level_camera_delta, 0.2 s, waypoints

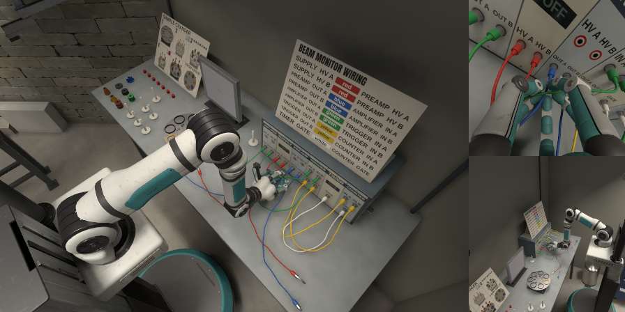R 121 993 562, 70 38 61, 54 29 -79, 16, tips 0 -16 146, 15 -5 146, 9 14 145, -9 12 146, -15 -5 146. Base. Camera 1064, -6 82 56, 100 7 0

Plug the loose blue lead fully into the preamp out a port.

R480500480494500507484t500515491i480507487m488483487r512483487l520507487
